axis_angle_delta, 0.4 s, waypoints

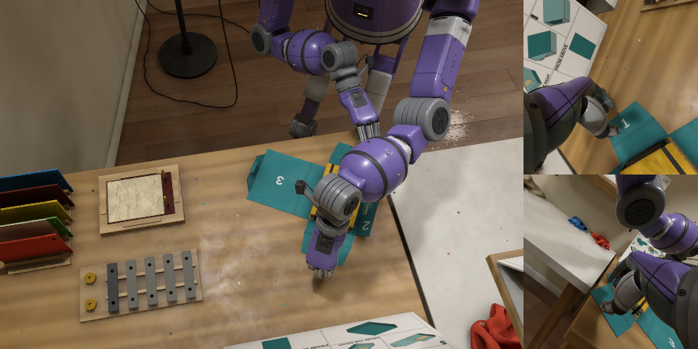R 336 127 866, 30 29 -91, 66 62 42, 42, tips 15 18 124, 21 75 126, 4 75 125, -13 76 122. L 652 130 865, -34 14 -93, -94 -2 34, 34, tips 15 -22 124, 21 -71 125, 4 -71 125, -12 -72 122. Base. Camera 1033 138 1902, -43 -18 -88, -40 92 0

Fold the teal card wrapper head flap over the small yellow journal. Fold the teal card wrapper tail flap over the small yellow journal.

right position: 0.7 0.1 -1.9; gripper: 4.2; thumb: 0.0 0.0 0.0; index: 0.0 0.0 0.0; middle: 0.0 0.1 0.0; ring: 0.0 -0.1 0.0
left position: -1.0 0.0 -2.0; gripper: 3.4; thumb: 0.0 0.0 0.0; ring: 0.0 -0.1 0.0
base: 0.0 0.0 0.0
